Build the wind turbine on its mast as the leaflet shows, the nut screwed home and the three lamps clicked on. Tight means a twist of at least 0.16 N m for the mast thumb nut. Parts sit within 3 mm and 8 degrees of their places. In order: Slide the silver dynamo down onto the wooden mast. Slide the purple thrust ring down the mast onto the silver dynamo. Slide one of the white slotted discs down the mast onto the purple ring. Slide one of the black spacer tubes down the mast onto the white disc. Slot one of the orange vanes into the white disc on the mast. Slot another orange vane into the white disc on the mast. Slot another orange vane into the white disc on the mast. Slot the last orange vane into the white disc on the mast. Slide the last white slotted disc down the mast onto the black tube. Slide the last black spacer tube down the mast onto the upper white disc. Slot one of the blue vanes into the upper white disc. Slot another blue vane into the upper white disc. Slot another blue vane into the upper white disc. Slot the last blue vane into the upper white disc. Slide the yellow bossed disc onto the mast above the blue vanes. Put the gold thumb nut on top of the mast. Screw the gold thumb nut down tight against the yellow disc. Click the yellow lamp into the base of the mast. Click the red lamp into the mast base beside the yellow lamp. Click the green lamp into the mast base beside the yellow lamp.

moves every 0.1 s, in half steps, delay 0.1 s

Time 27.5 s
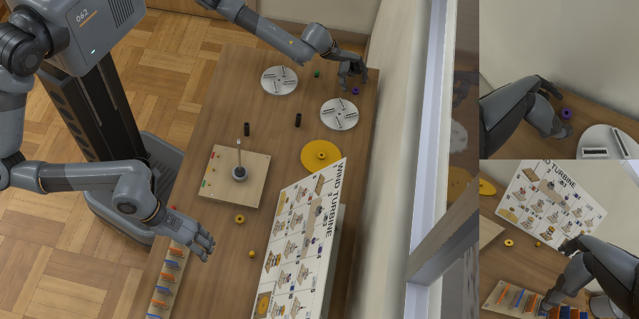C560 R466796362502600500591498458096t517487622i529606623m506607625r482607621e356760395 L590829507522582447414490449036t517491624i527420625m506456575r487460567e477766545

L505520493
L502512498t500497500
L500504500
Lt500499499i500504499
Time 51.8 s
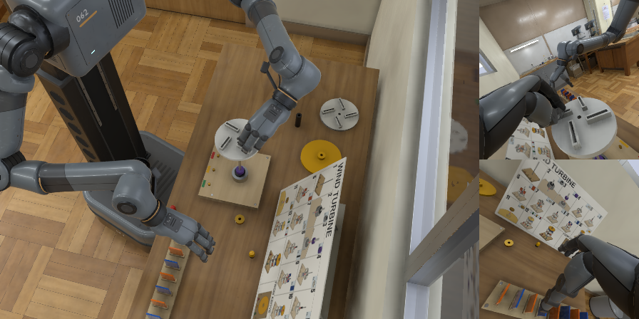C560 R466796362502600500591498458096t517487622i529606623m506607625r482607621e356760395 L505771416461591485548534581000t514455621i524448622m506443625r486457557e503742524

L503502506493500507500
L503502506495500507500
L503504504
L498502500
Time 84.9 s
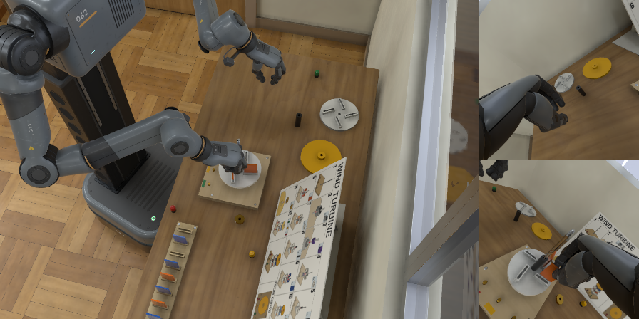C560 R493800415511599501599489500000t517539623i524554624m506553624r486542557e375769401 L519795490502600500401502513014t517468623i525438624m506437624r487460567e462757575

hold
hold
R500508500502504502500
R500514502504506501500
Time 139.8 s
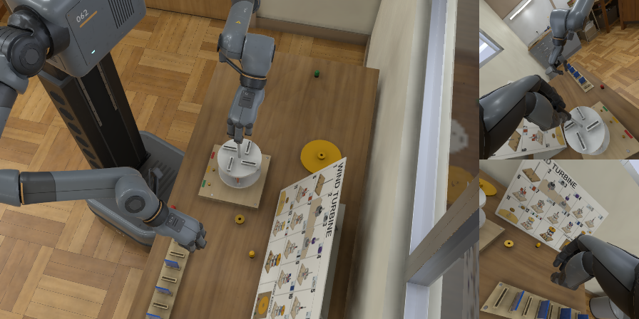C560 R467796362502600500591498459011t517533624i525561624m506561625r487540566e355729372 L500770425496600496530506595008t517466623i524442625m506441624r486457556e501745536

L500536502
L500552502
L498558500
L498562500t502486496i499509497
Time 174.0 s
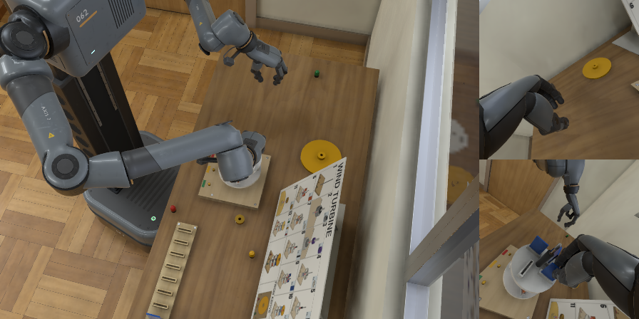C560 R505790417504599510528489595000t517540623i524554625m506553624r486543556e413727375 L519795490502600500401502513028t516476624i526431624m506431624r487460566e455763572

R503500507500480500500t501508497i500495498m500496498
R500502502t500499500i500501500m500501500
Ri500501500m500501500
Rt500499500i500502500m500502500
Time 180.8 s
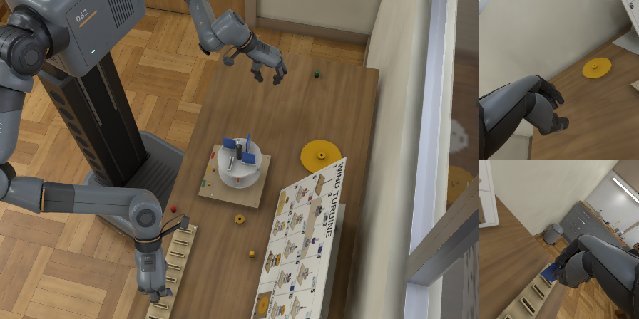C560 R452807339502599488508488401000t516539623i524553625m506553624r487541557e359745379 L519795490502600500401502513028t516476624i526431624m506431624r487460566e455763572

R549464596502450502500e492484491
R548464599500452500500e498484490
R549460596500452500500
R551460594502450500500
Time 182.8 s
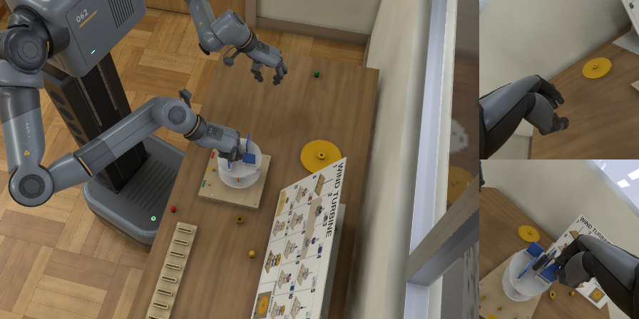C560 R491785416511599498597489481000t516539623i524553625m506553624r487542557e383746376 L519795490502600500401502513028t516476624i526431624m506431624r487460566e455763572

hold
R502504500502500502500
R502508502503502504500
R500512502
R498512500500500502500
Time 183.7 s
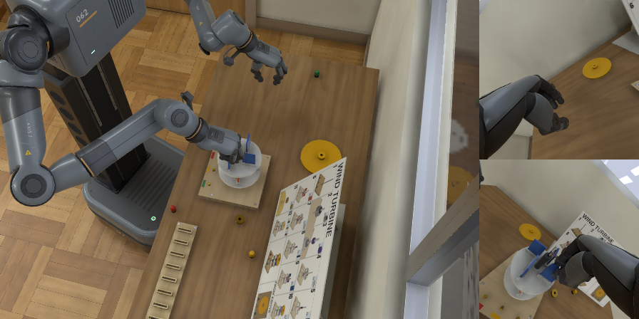C560 R492787417509600500598491480000t517539623i524553625m506553624r486543557e384746377 L519795490502600500401502513028t516476624i526431624m506431624r487460566e455763572

R499500504
R496500503
R496502501
R498502498
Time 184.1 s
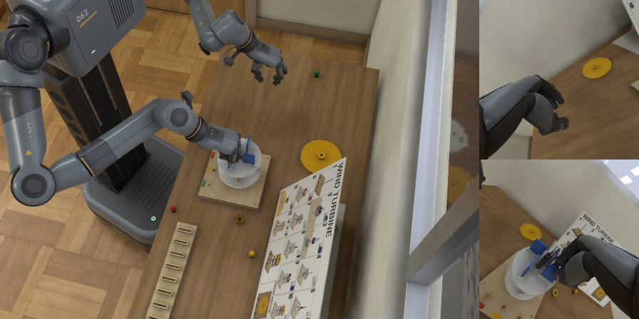C560 R491788417509600499598491480000t517539623i524554625m506553624r486543557e384747377 L519795490502600500401502513028t516476624i526431624m506431624r487460566e455763572

R500504498
R502506502
hold
hold
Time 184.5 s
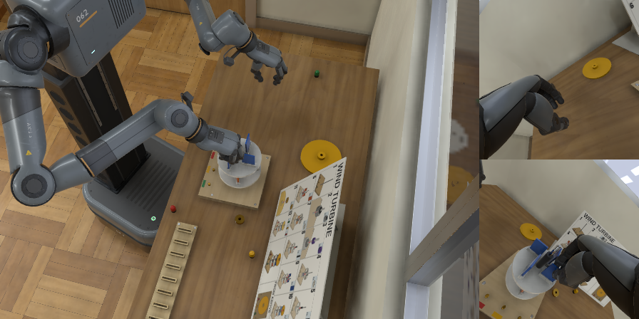C560 R491789417509600499598491480000t517539623i524554625m506553624r486543557e384747377 L519795490502600500401502513028t516476624i526431624m506431624r487460566e455763572

R500500500
hold
hold
hold
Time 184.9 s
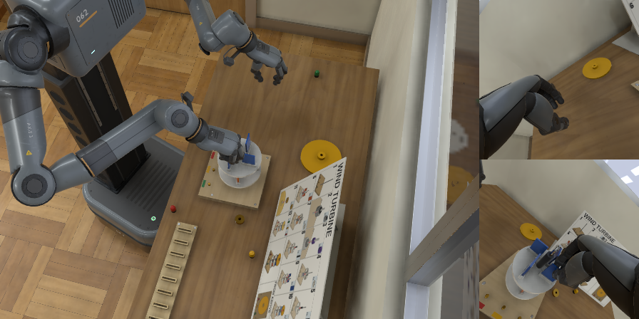C560 R491789417509600499598491480000t517539623i524554625m506553624r486543557e384747377 L519795490502600500401502513028t516476624i526431624m506431624r487460566e455763572

R498502502
R500504502500498500500
R504502497500484500500
R509502494500468500500e499464476
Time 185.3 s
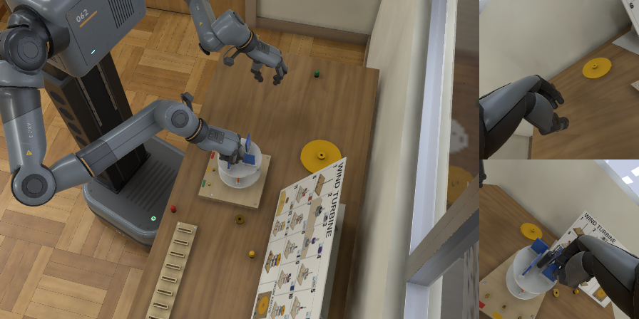C560 R492789417509600500598491485000t517539623i524554625m506553624r486543557e383746376 L519795490502600500401502513028t516476624i526431624m506431624r487460566e455763572

R513502491500456500500
R515500491502450500500
R515498493502452500500
R511498496500460500500t505524490i499485494m500489494
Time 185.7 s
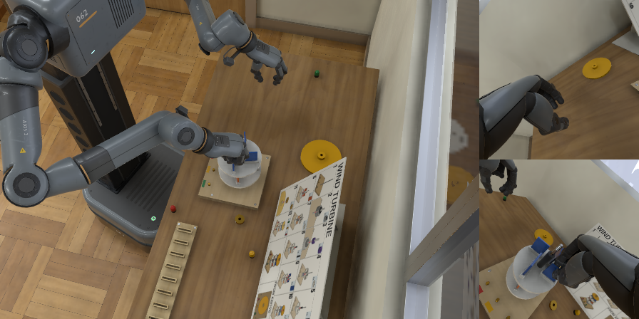C560 R495789415509600503598491519000t517539623i524554625m506553624r486543557e385736370 L519795490502600500401502513028t516476624i526431624m506431624r487460566e455763572

R506500497500476500500t502508497i500495498m500496498
Rt500499500i500501500m500501500
R500500500i500501500
R500500500t500499500i500502500m500502500
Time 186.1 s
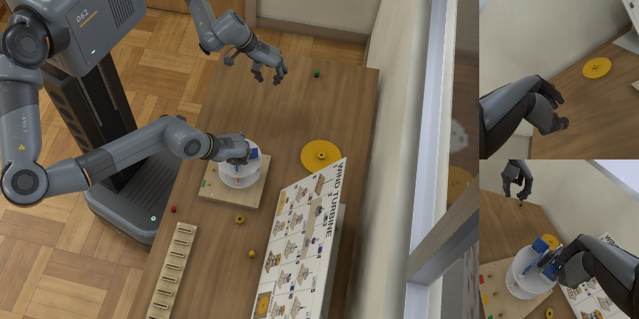C560 R495789415508600504595491529001t517537623i524556625m506554624r486543557e387732369 L519795490502600500401502513028t516476624i526431624m506431624r487460566e455763572

Rt500498500i500502500m500502500
Rt500496500i501506500m500506500r500499501
Rt500495500i500505499r500499505
Rt500498500r500498506
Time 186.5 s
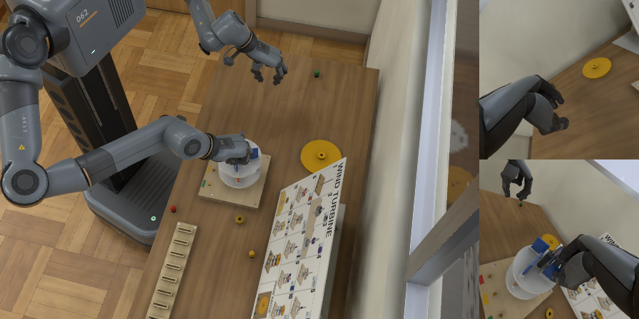C560 R495790415508600504595491529010t517533623i525560625m506559624r487542558e387732369 L519795490502600500401502513028t516476624i526431624m506431624r487460566e455763572

Ri500501500r500498506
R502490498r500499505 L507502495
R503472495 L519508482500504500500
R508460478500502500500r500500502 L534518467500508500500
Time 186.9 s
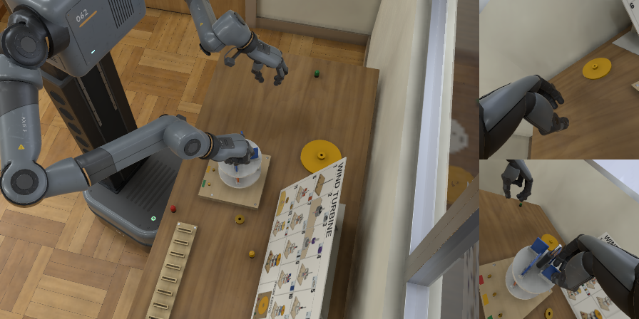C560 R496787415509600504595491529012t517533623i525562625m506561624r487540566e387731368 L521796488502600500401502514028t516476624i526431624m506431624r487460566e456763570

R512460449500506502500 L550526454500512500500
R505478420500516502500t500494500i501506500m500507500 L562532443500514500500e555504457
R491506400500530502500t500488500i501511500m500512500 L571536435500516500500e561502449
R479528390499540504500t500487500i501512500m500512500 L578538430500518500500e562500441
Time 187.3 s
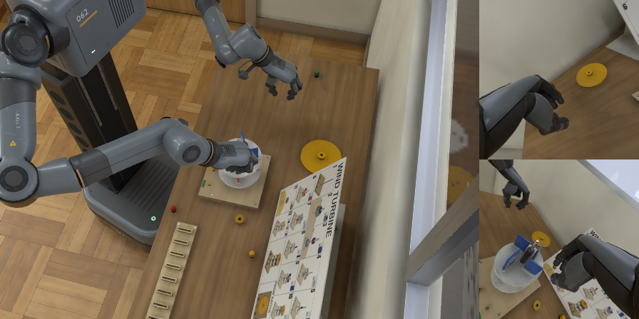C560 R496783399508600503598492517023t517527623i525567625m506567624r487540566e383725366 L534803477502600500403501524028t516476624i526431624m506431624r487460566e467765561

R475536391499544504500 L580538427500518500500e559498436
R475536391499546504500 L580538429498518498500
R475538391501546504500 L576540430498518498500
R476536397501542504500 L569536434498518498500
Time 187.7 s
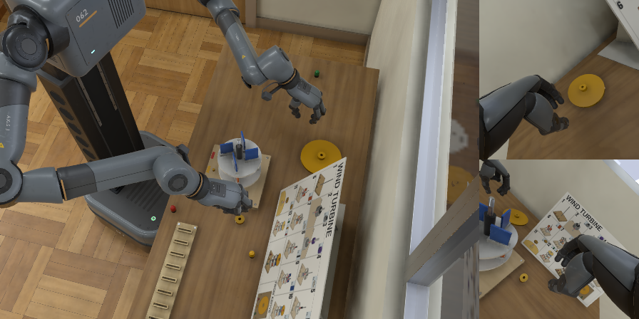C560 R490790375505600501598495483039t517519623i526575625m506574624r487540566e375727367 L551811461501600500407501537028t516476624i526431624m506431624r487460566e480764545

R478534409499538504500 L561530439498516498500
R482526430498530502500 L548524452500512498500
R488516449498522502500 L534518467500508498500
R492508469498514502500 L520512480
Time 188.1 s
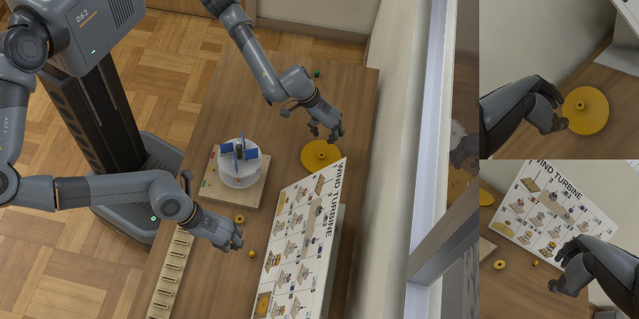C560 R486796359503600500592498461039t517519623i526575625m506574624r487540566e373730368 L561817450502600500411501546028t516476624i526431624m506431624r487460566e486761533

R496504489500506500500 L509504492498502498500
hold
L500500502
L500500502500500500500
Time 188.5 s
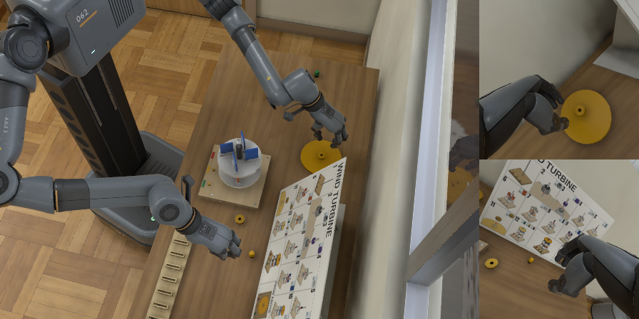C560 R486797357503600500591498459039t517519623i526575625m506574624r487540566e373730368 L563818449502600499411502546028t516476624i526431624m506431624r487460566e487761531

L500500500
L497506496
L494516491
R500498500 L491524483
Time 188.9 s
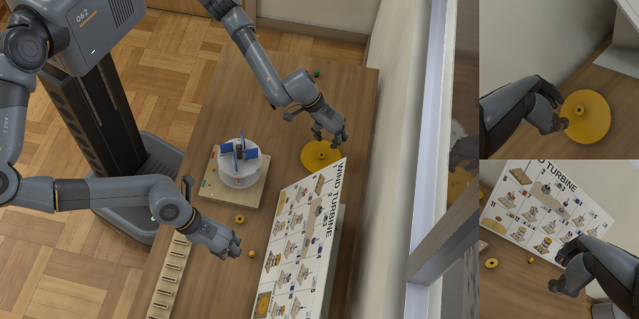C560 R486797357503600500591498459039t517519623i526575625m506574624r487540566e373730368 L562819449502600499411502546028t516476624i526431624m506431624r487460566e486761530

L487528476
L487530476
L490528480
R500500500 L491524487
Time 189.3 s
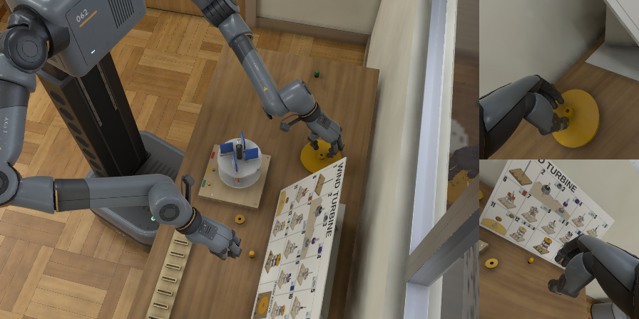C560 R486797357503600500591498459039t517519623i526575625m506574624r487540566e373730368 L560825444502600499411502546028t516476624i526431624m506431624r487460566e485762525

Re502494498 L495520495
L498514498500500500500
hold
Lt501494500i500503500m500505500
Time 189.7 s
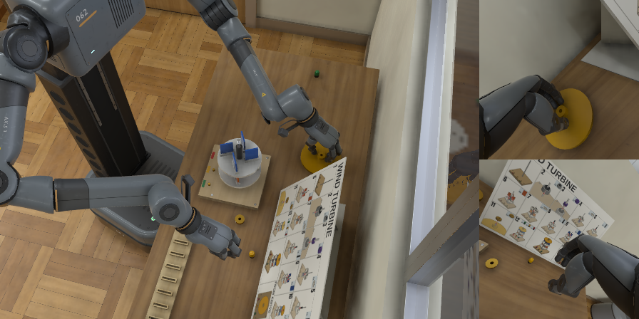C560 R486796357503600500591498459039t517519623i526575625m506574624r487540566e373729368 L559828443502600499411502546028t516476624i526431624m506431624r487460566e484763524

Lt501495500
Lt501495500i500503500m500505500
Lt501494500i500503500m500505500
Li500503500m500505500
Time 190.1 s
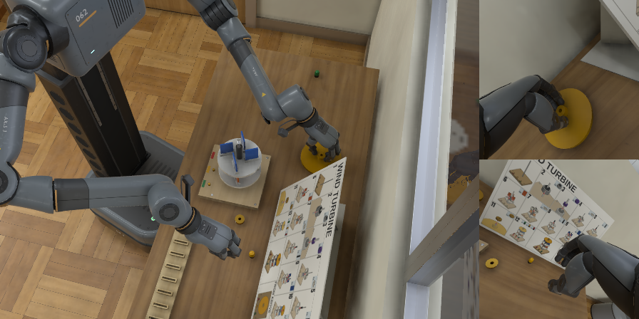C560 R486796357503600500591498459039t517519623i526575625m506574624r487540566e373729368 L559828443502600499411502546021t516472624i525434624m506437625r487460566e484763524

Lt500494500i500504501m500500499
Lt500498499i500499500m500501499
Lt501486495i500504498m500507497r500500499
Lt503475491i499511496m500513495r500500497
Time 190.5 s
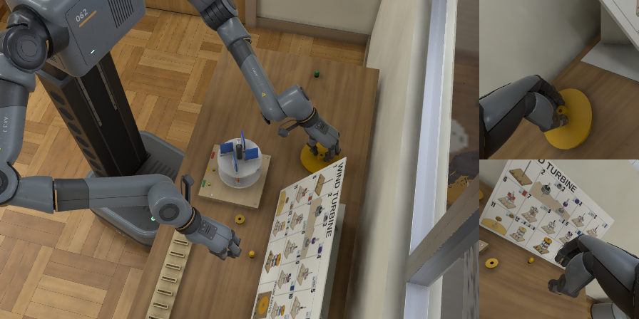C560 R486797357503600500591498459039t517519623i526575625m506574624r487540566e373729368 L559828443502600499411502546016t516469623i525435624m506438624r487460566e484763524

L500506502t504468487i499515495m500516493
Lr500500497
L500498502r500500497
L500486500r500500497
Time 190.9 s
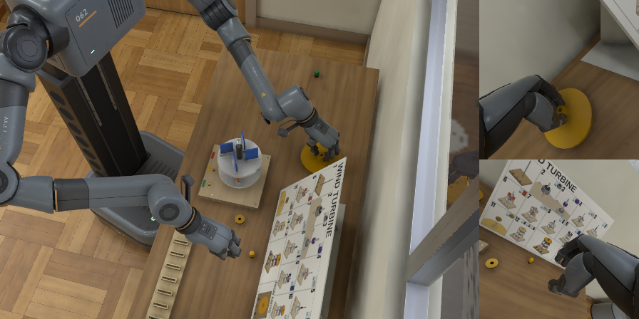C560 R486797357503600500591498459039t517519623i526575625m506574624r487540566e373729368 L559828443502600499411502546013t516467623i525436624m506439624r487460562e484763524

L496466499500504500500t505471487i499515495r500500497e510494518
L488448500500508500500e512492530
L474432501500514500500r500499497e510492539
L461418499500522500500e511490547
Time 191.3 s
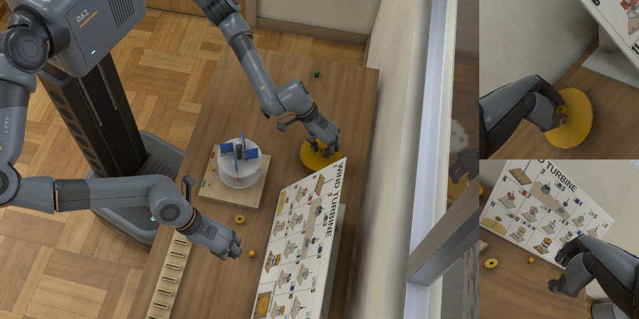C560 R486797357503600500591498459039t517519623i526575625m506574624r487540566e373729368 L556818443502600499414502551012t516466623i525435625m506440624r487460559e486762530

L453408497500530500500
L446402496500534502500t504472488i499517494m500513494r500499499
L444396497500536502500
L444394497500536502500
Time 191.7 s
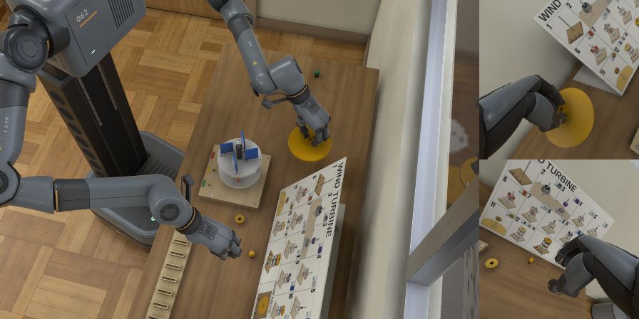C560 R486797357503600500591498459039t517519623i526575625m506574624r487540566e373729368 L546797442502600499429502570012t516466623i525435625m506440624r487458557e489758540

L445394499500536502500
L444394497500536502500
L438398494500538500500
L429412489500544502500
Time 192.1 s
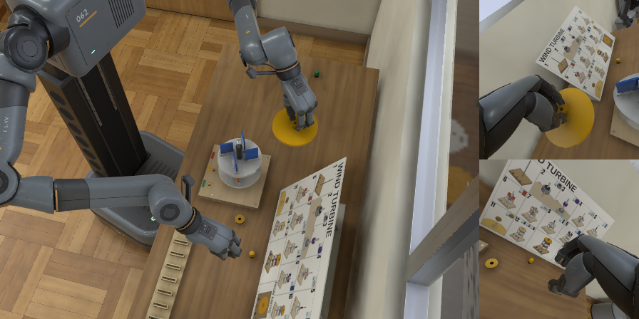C560 R486797357503600500591498459039t517519623i526575625m506574624r487540566e373729368 L534775441502600498450502587012t516466623i525435625m506440624r487458557e494751545

L415434482502550502500
L401460474502552502500
L396480469500550502500
L399490465498546502500
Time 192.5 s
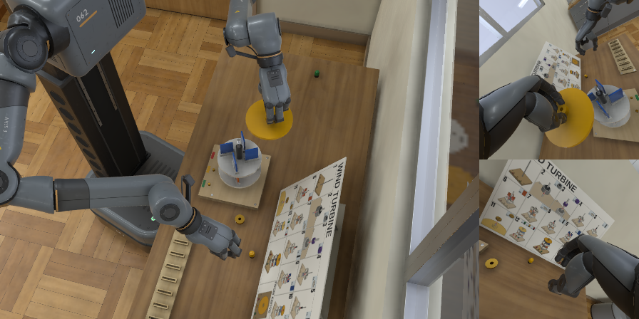C560 R486797357503600500591498459039t517519623i526575625m506574624r487540566e373729368 L515766436501600499484501599012t516466623i525435625m506440624r487458557e497748544

L415494460500536502500
L438500453500524500500
L463510458500512500500
L481522475
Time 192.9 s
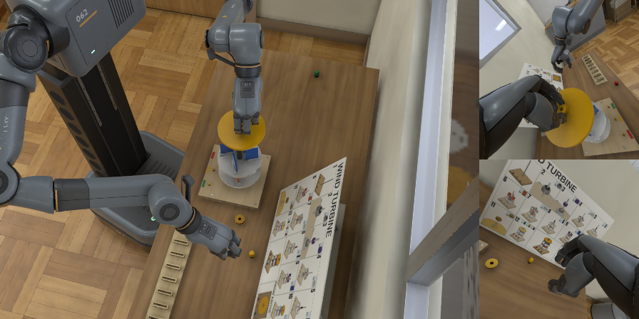C560 R486797357503600500591498459039t517519623i526575625m506574624r487540566e373729368 L501767427501600499504501600012t516466623i525435625m506440624r487458557e498749536

L494522491498502502500
hold
L500502502
hold
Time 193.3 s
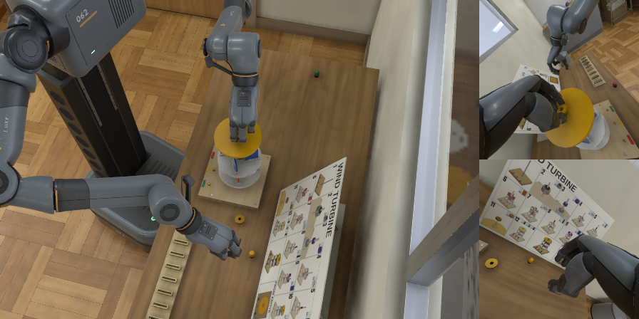C560 R486797357503600500591498459039t517519623i526575625m506574624r487540566e373729368 L500770426500600499505501600012t516466623i525435625m506440624r487458557e497750535

Lt506473488i499518493r500499499
L502502500498500500500
L504506501494500503500
L504510501
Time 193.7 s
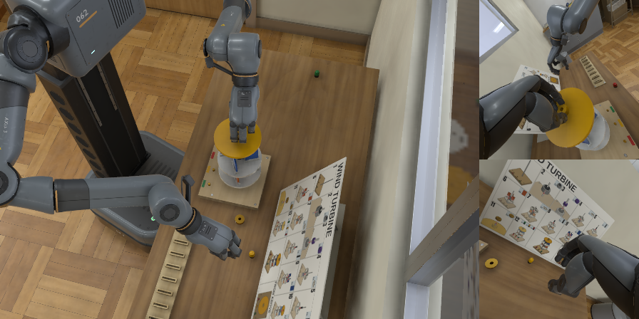C560 R486797357503600500591498459039t517519623i526575625m506574624r487540566e373729368 L500770426499600497505503600012t517466623i525435624m506441624r486457556e496751536

L502514502t504472488m500511495
L500510500
L502506500
hold
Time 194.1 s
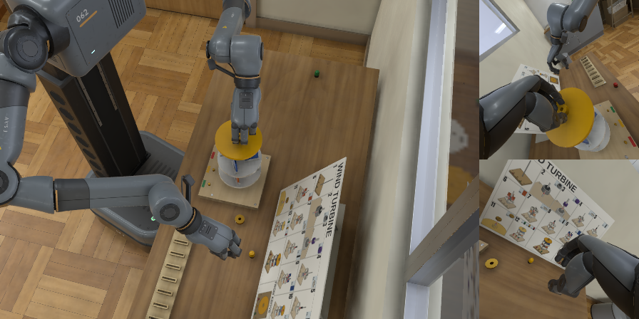C560 R486797357503600500591498459039t517519623i526575625m506574624r487540566e373729368 L501773426498600496505504600012t517466623i525435624m506441624r486457556e496751537

L498500502
L496500503
L496500501
L495500497
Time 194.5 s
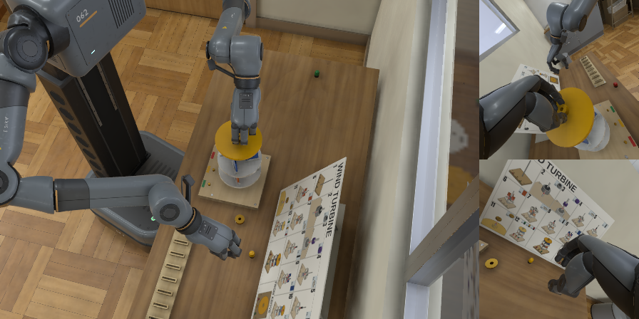C560 R486797357503600500591498459039t517519623i526575625m506574624r487540566e373729368 L501773426498600496505504600012t517466623i525435624m506441624r486457556e496752537

L497500496
hold
L502498498
L502500498
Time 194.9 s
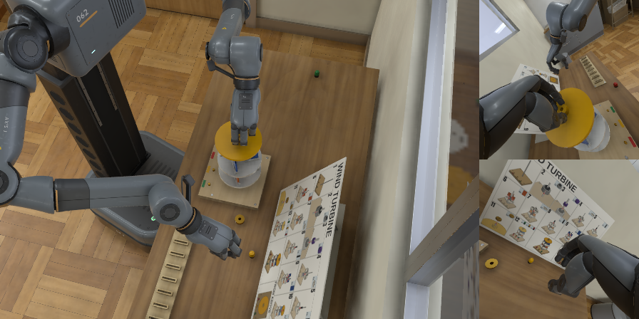C560 R486797357503600500591498459039t517519623i526575625m506574624r487540566e373729368 L501773425498600496505504600012t517466623i525435624m506441624r486457556e496752537

L500504500
L500506502
hold
hold
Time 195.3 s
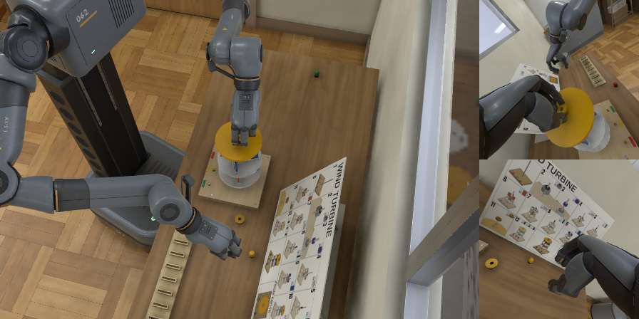C560 R486797357503600500591498459039t517519623i526575625m506574624r487540566e373729368 L501774425498600496505504600012t517466623i525435624m506441624r486457556e495752537

hold
L500516500
L500532500
L498534500
L498536500t503479492i499514495m500508496
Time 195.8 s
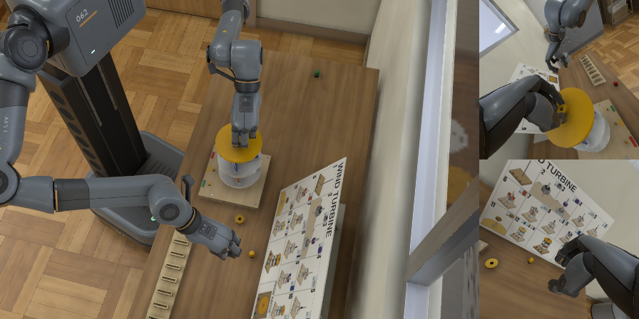C560 R486796358503600500591497459039t517519623i526575625m506574624r487540566e373729368 L501776426499600495505505600012t517466623i525435624m506441624r486457556e494753538

L498540500502500502500t501493498i500505499m500503499
L500540500t500501500i500499500m500499500
L500540500t500501500i500498500
R503504495 L500540498t501501500i500497500m500498500
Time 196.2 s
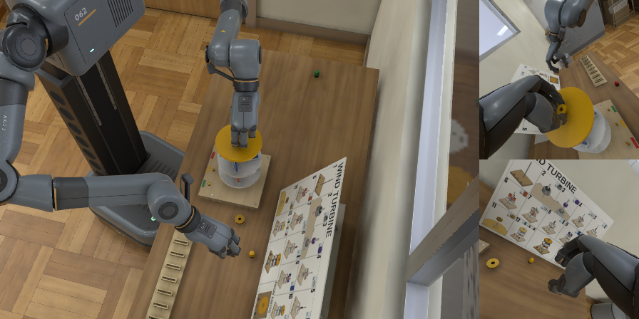C560 R485796358503600500591497459039t517519623i526575625m506574624r487540566e373730368 L500776426499600494505506600014t516468622i525435623m506441623r486457556e494753538

Lt501502501i500496501m500497501
Lt501507501i501492502m500491501r500501502
Lt501512502i501486502m500486502r500501505
Lt501514502i501484502m500485502r500501505
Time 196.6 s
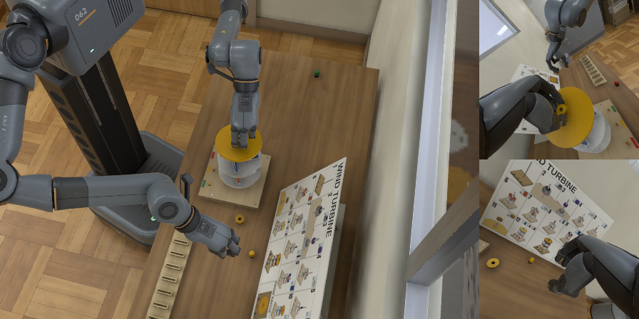C560 R485796358503600500591497459039t517519623i526575625m506574624r487540566e373730368 L500776425499600494505506600017t516469622i525435623m506437623r487458557e494753538

L500538500t501515503i502483502m500487502r500501505
Lt501516503i501486501m500490501r500501505
R506502497 L501540504t502517503m500493501r500501505
L501534504t501508502i500502500m500502501
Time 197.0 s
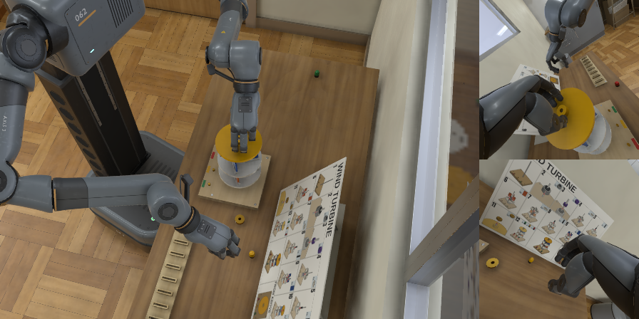C560 R485796358503600500591497459039t517519623i526575625m506574624r487540566e373729368 L500776425499600494505506600033t516472622i527420625m506424624r487459564e494753537

L501522504t500506502
L501514504
L501506504i500505500m500505500
L500494502i500505500m500505500
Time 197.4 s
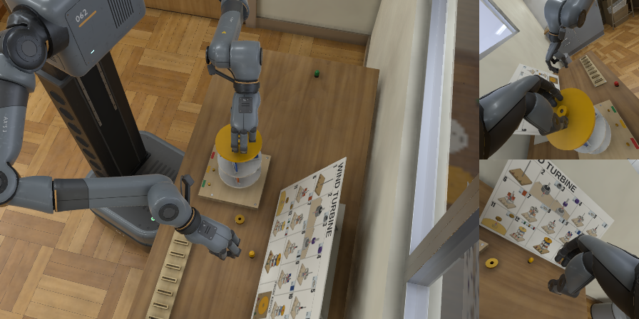C560 R486797357503600500591498459039t517519623i526575625m506574624r487540566e373730368 L501778425498600496505504600035t516476623i526422625m506427625r487460566e494753537

Li500505500m500505500
L498494500i500505500m500505500
L500494498i500505500m500505500
Li500505500m500505500
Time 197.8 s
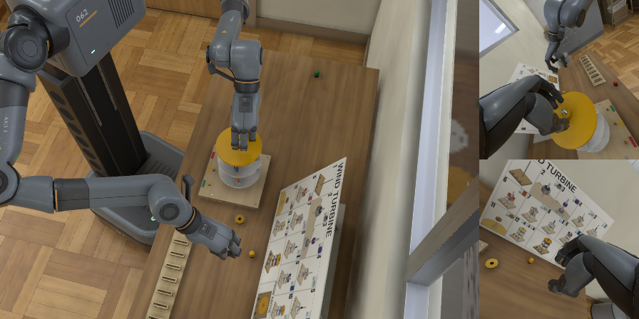C560 R486796357503600500591498459039t517519623i526575625m506574624r487540566e373729368 L500776425498600496505504600030t516478624i526429625m506433625r487460566e495752537

L500498500i500505500m500505500
Li500505500m500506500
Li500505500m500506500
Li500505500m500506500
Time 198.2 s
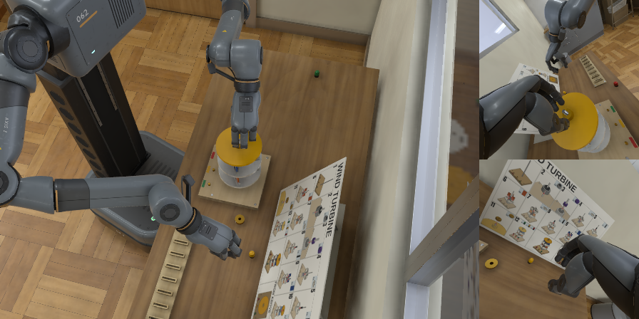C560 R486796357503600500591498459039t517519623i526575625m506574624r487540566e373729368 L501775425498600496505504600024t516478624i525435625m506440625r487460566e495752537

Li500505500m500506500
Li500505500m500506500
Li500505500
Li500505500
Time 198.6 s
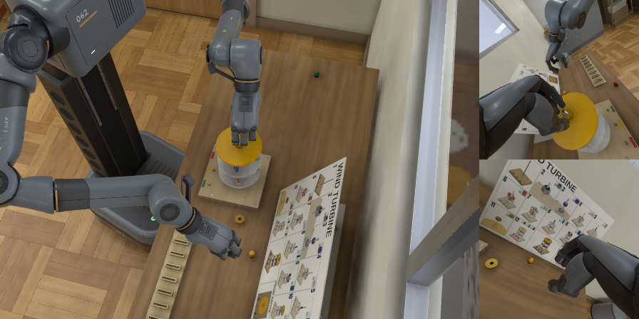C560 R486797357503600500591498459039t517519623i526575625m506574624r487540566e373729368 L501775425498600496505504600017t516478624i525441625m506447625r487460566e495752537

Li499505500
Lt501495500i500503500
Lt501489498i500503498m500504498r500500499
Lr500500498
